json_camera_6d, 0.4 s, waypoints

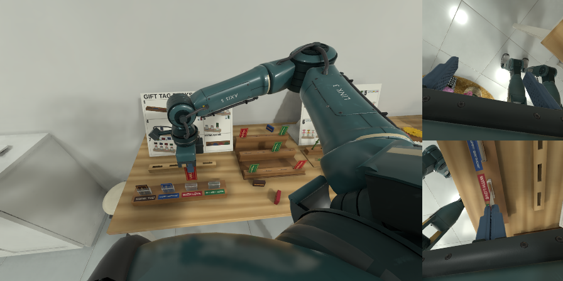R -67 89 456, 1 76 66, -10 -65 75, 0. L -485 222 231, 0 74 67, 88 -32 35, 110. Base. Head -28 42. Camera 532, 0 -74 -67
{"right": {"position": [-0.067, 0.089, 0.456], "rotation": [-0.995, 0.068, -0.067, -0.095, -0.652, 0.753], "gripper": 0.000}, "left": {"position": [-0.485, 0.222, 0.231], "rotation": [-0.471, -0.592, 0.653, 0.882, -0.317, 0.348], "gripper": 0.110}, "base": [0.000, 0.000, 0.000], "head": [-0.490, 0.734]}

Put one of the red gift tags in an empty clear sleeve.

{"right": {"position": [-0.072, 0.095, 0.458], "rotation": [-0.995, 0.067, -0.069, -0.095, -0.652, 0.753], "gripper": 0.000}, "left": {"position": [-0.486, 0.222, 0.231], "rotation": [-0.471, -0.593, 0.653, 0.882, -0.318, 0.348], "gripper": 0.110}, "base": [0.000, 0.000, 0.000], "head": [-0.490, 0.734]}
